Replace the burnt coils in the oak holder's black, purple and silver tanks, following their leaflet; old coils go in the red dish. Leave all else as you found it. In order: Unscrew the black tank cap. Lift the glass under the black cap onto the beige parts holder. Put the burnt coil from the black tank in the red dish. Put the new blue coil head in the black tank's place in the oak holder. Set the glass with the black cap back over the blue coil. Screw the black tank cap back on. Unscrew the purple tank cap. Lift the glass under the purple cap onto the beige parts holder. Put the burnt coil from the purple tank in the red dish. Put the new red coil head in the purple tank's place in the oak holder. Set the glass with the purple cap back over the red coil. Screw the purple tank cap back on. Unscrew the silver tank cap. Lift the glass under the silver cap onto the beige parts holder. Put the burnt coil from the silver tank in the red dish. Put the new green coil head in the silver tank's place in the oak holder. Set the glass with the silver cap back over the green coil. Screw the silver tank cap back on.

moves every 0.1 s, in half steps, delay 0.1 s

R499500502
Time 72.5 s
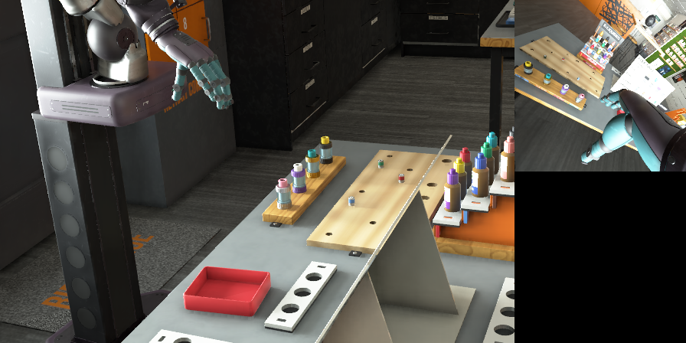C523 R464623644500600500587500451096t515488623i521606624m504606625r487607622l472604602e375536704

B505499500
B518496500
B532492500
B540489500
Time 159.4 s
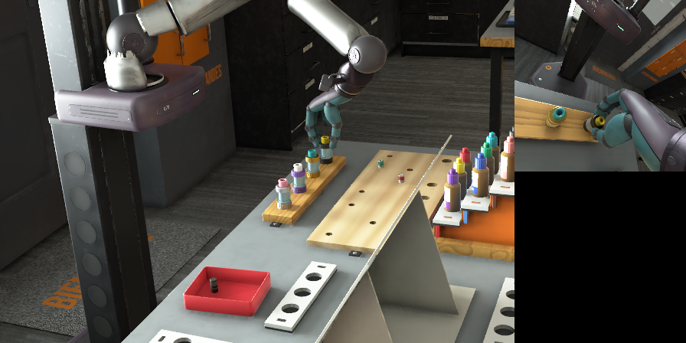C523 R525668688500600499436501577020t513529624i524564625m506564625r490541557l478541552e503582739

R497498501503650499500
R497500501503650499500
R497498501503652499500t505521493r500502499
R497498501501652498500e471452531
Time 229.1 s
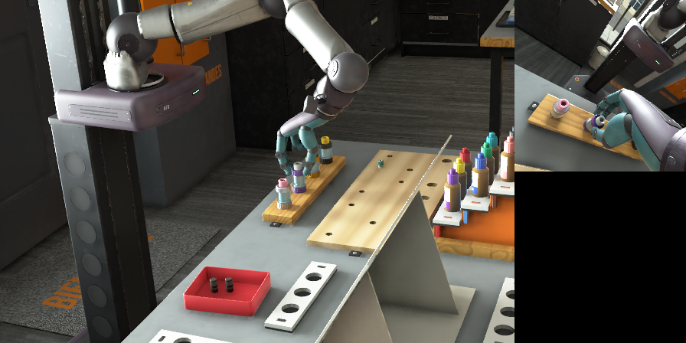C523 R509667652499600497421501562021t515529624i524565625m506565624r490541558l479540553e506591718

R497496501501646498500i498490497r499501499l500501499
R497496501501644498500
R497498501501644498500
R499498502501644498500t502519494r500501499l500501499
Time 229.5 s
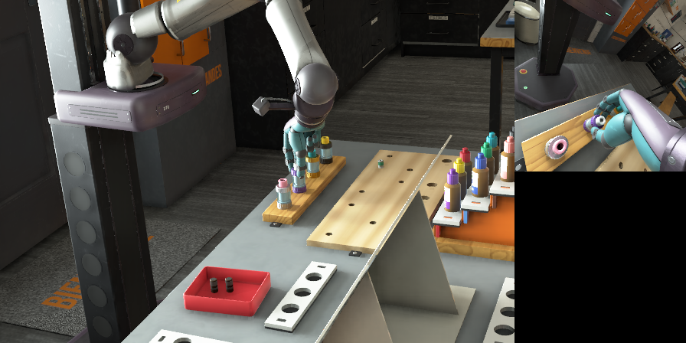C523 R509667651498600498489501599021t515529624i524565625m506565624r490542557l478541552e500579703

R499498502501646498500
R500496500501646498500
R500498500501646498500
R500498500501644498500e487452564
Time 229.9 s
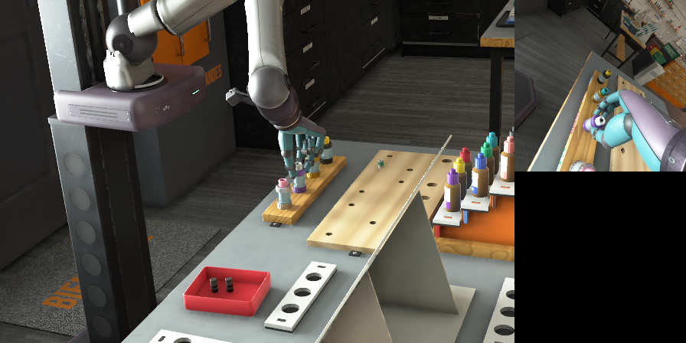C523 R508667651498600500563501578021t515529624i524565625m506564624r490543556l478542551e497571703

R500498500500644500500
R500498500498644499500
R500498500498644499500e486462614
R500498500498646499500
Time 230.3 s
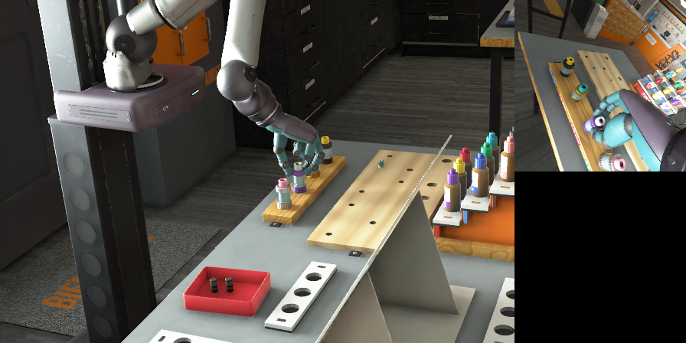C523 R508667651499600502599501510021t515528624i524564625m505564624r490543556l478542551e494564713

R498498499497646501500e480474629
R498496499497640501500
R498496499497618501500e468470582
R498498499497592501500
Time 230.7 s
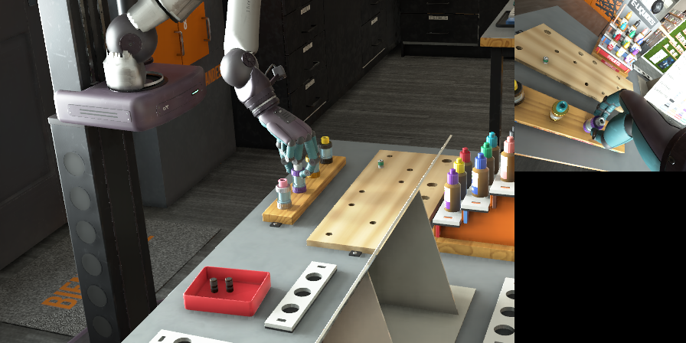C523 R508667652500600503577502436021t515528624i524563625m505563624r490543556l478542551e491559731

R498498499497570501500
R498500499497560501500
R498500499498556499500e424414396
R500496496496568498500e420420370
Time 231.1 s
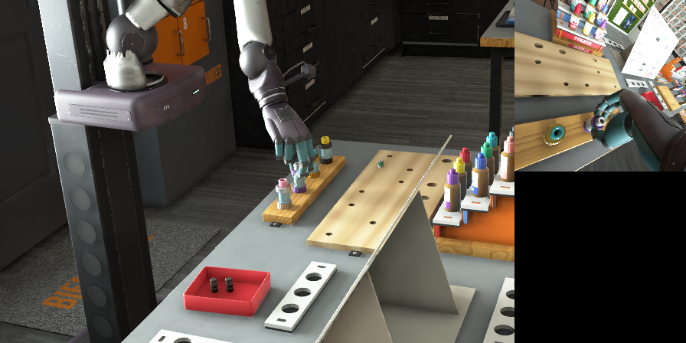C523 R508668652501600502540501408020t515528624i524564625m505564624r490543556l478542551e485552734

R500496496498586499500
R499496497499606502500e481488426
R498498499502624501500i498493498m501495498
R497498501504634502500
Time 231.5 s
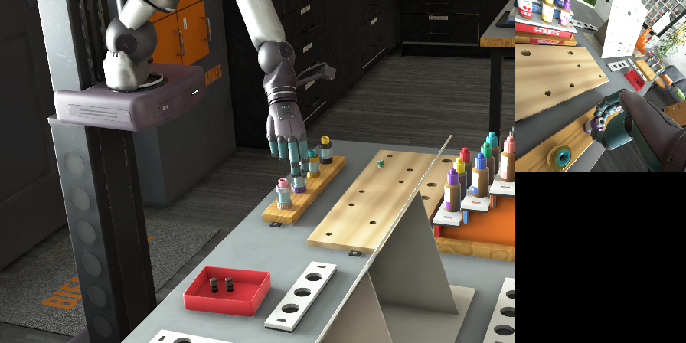C523 R509667651503600499499499400021t514527624i524562624m505563624r490543556l478542551e475542717

R497498501502642501500
R497498501502644501500t504523493
R497498501502644501500
R499498502503644499500e546564437
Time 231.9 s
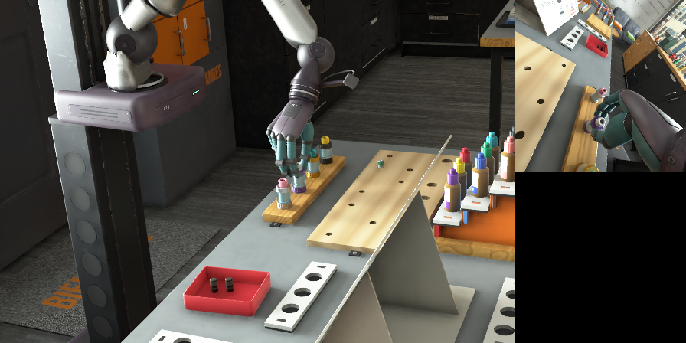C523 R508667652502600498431500428021t513527624i523563625m506564624r490543556l478542551e482548712

R497498501503644499500
R498498499503630499500
R498498499503588499500
hold
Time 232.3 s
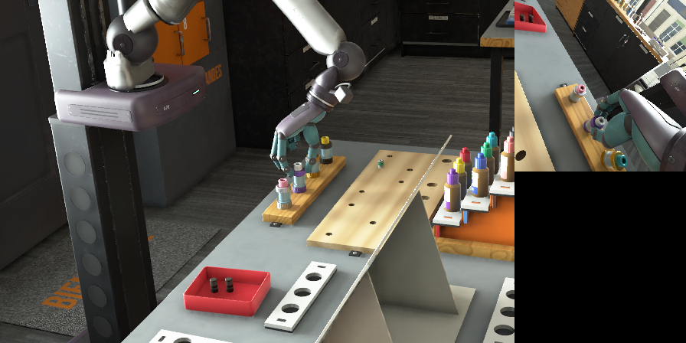C523 R509667652501600497400501497021t514528624i523564625m506565624r490543556l478542551e488557703

hold
hold
R498498499500502500500
hold
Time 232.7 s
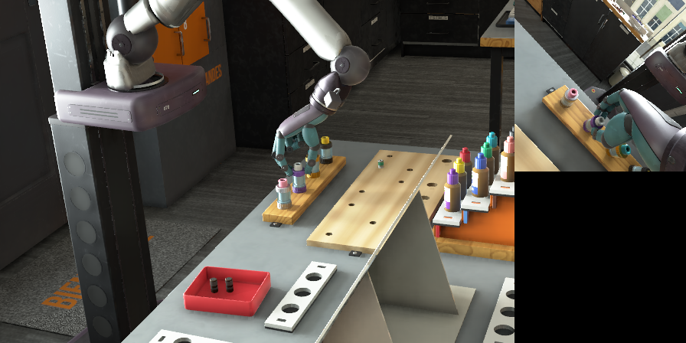C523 R509667652500600498401501517021t515529624i523564625m506565624r490543556l478542551e489560700

hold
R497498501500490500500t503517495
R496498500500476500500t501507498i499496499m500497499
R496498498500438500500t500499500i500501500m500501500
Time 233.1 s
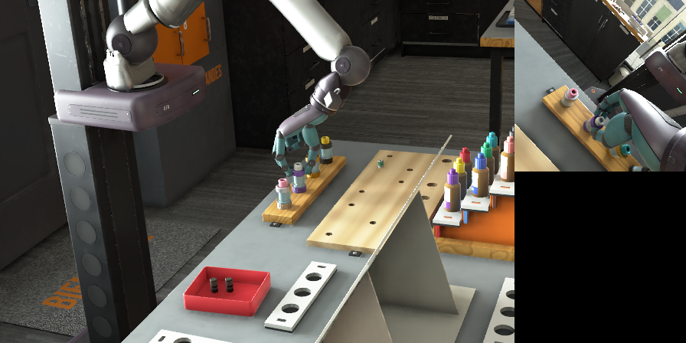C523 R509667652500600498401500515021t515528624i523564625m506565624r490543556l478542551e489560700

R498498499500400500500t499498500i500503500m500503500
R498498499500370500500t499496500i500505500m500505500e470446557
R500498500500356500500t499491500i500509500m500510500r500500503l500498503
R500498500500352500500t500491500m500507501r500499504l500499503
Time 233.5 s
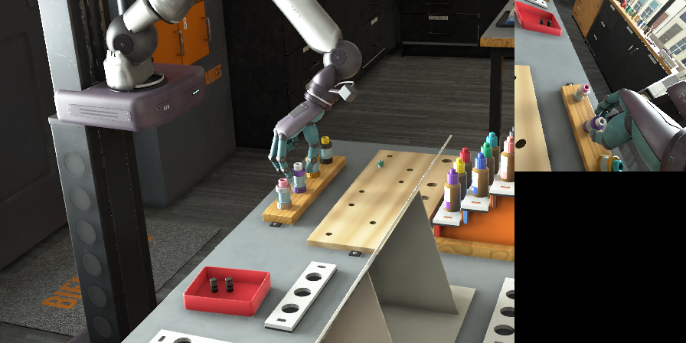C523 R508667652501600498406500465030t515524624i523569625m506569625r490543556l478542551e487555706

R500498500500350500500t500495500r500497505l501498506
R500498500500350500500t500499500r500498505l501500503
R501498503500354500500t500501500r500499505l500500503e454456534
R500500504500374500500r500501503l500500502
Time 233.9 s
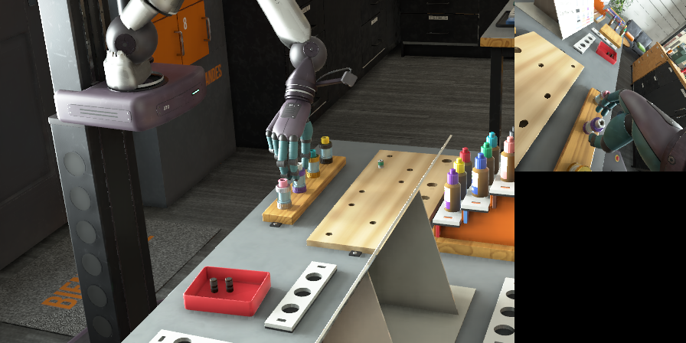C523 R509667651502600500461500408042t515517624i523575625m506575625r490540563l478540556e479545714

R499500506500400500500r500500502
R498502505500420500500
R496502505502430501500r500500501l500500501
R494502504502426501500e573574616
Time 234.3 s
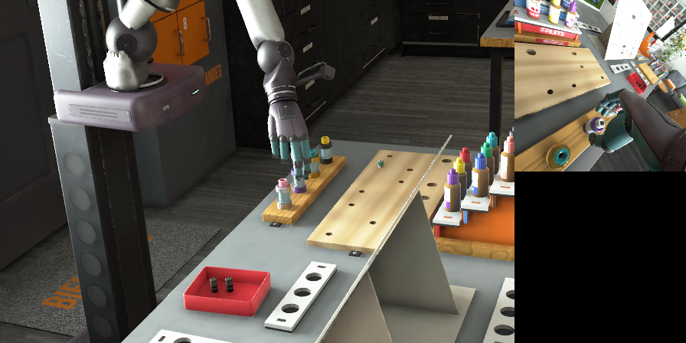C523 R509667651501600500516500401042t515518624i523575625m506575625r490540565l478540558e476542719

R496498505503414499500
R499492502501402498500l501499501
R505488498500384496500e560574498
R502492496499370497500e545552434
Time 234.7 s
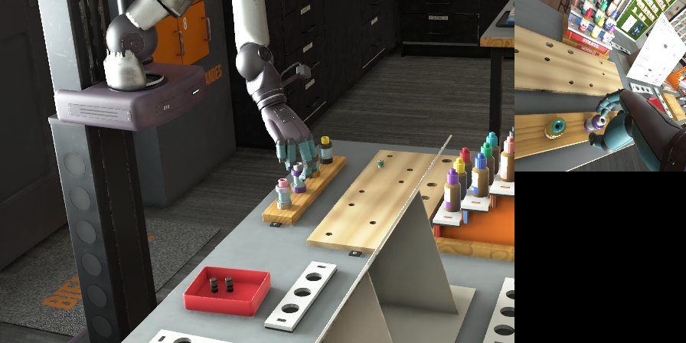C523 R508668652499600502559502419042t515518624i523575625m506575625r490540566l479539559e487553734

R498496495500358496500e536540395
R497498497500354496500
R496498498502352496500
R496500498503352497500e514540384
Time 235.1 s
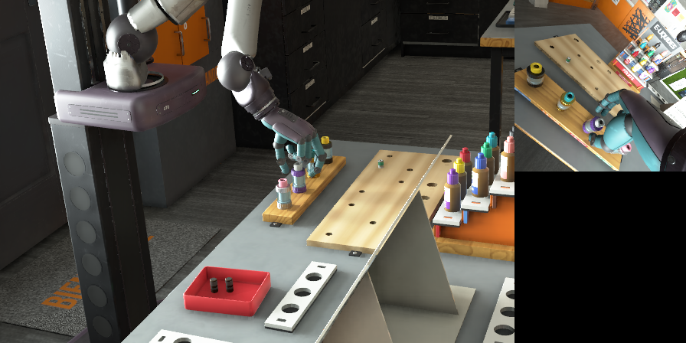C523 R509667652498600501598502482042t515518624i523575625m506575625r490540566l479539560e493561723

R496500498503350499500
R496500498503350499500
R496500498503350499500
R496498498503352499500e516554450
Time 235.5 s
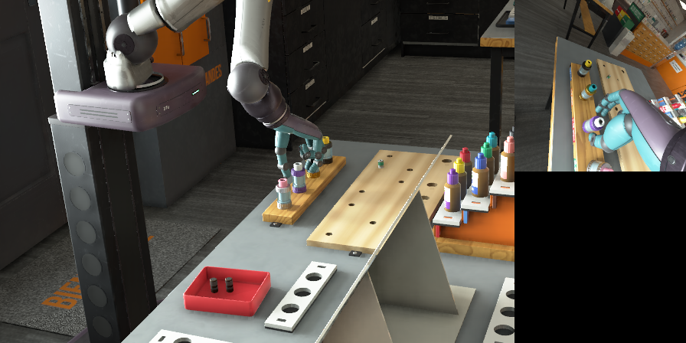C523 R509667652498600500581502559042t515518624i523575625m506575625r490540566l479539560e496567707

R497498497503352499500
R499498497503352499500
R498500499502352501500
R498498499502352501500
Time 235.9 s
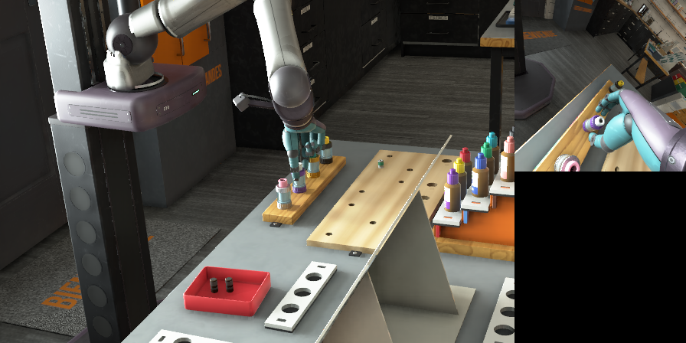C523 R509667652499600499512501599042t515518624i523575625m506575625r490540566l479539560e498575701

R500498500502352501500
R500498500500352500500
R500498500500352500500e522518589
R500498500500352500500
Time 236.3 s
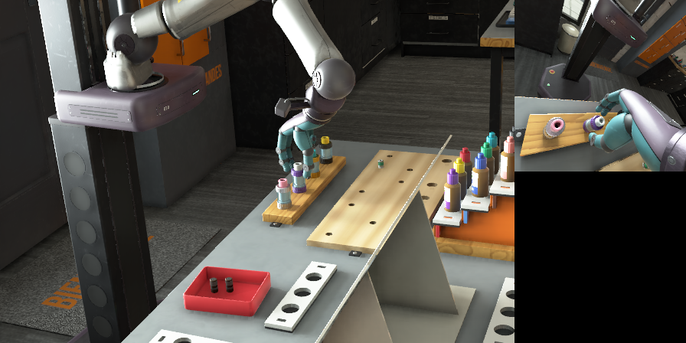C523 R509667652500600499437501578042t515518624i523575625m506575625r490540566l479539560e501579707

R500500500499352502500e513514628
R500500500499350502500e509532651
R498500499497350501500e501544669
R498498499498352499500e489542668
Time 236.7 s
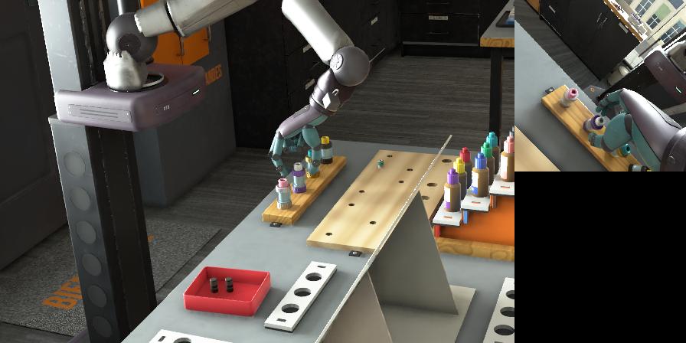C523 R509668652501600499400501508042t515518624i523575625m506575625r490540566l479539560e504581725

R498496499498386499500
hold
R499496497497470501500
hold
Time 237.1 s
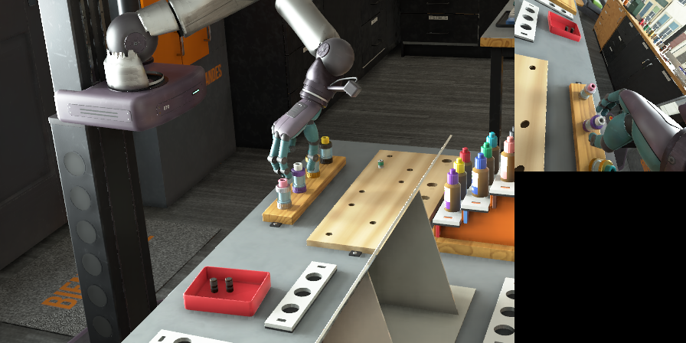C523 R508667652501600500412501452042t515518624i523575625m506575625r490540566l479539560e502586746

hold
hold
R498500499501504498500t500510500i500492500m500490500
R498502499501508498500t500512500i500489500m500488500
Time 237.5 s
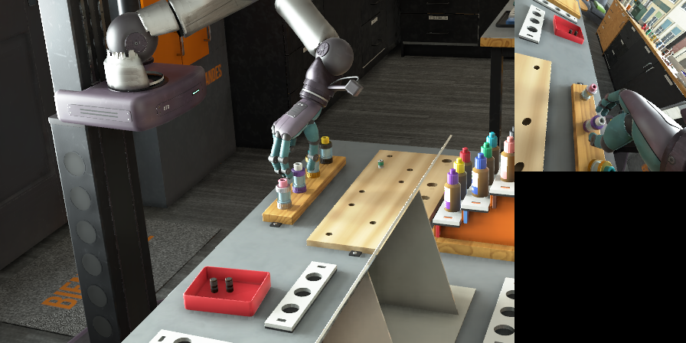C523 R509667652501600499414500449041t515519624i523574625m506574626r490540566l479539560e502586747

R498502499501510498500t500508500i500492500m500496499
R498500499500514500500t501504499i500499500m500498499r500500499l500500499
R498500499500530500500t501510497i500498499m500495498r500500497l500500498
R499500497500552500500t502512496i499496498m499493497l501500497
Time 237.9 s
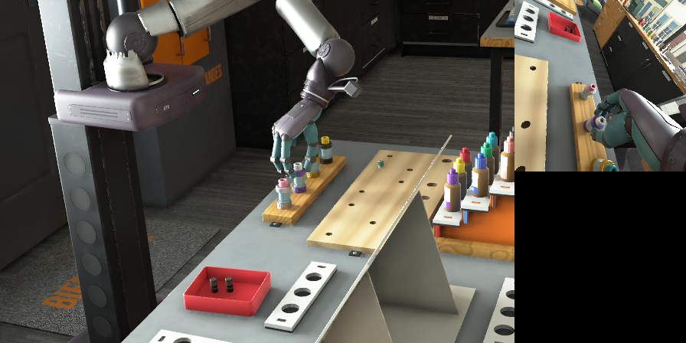C523 R509667652501600499411501454024t515528624i524567625m507567625r490540565l479539559e502586746

R497500497500586500500r500500497
R497498497500614500500t502513496i499493498m500491497r500500497l501501497
R496498498500632500500t502515496i499492499m500490498r500500497
R498498499500642500500t502517495i499491498m500490497r500500497l500500498
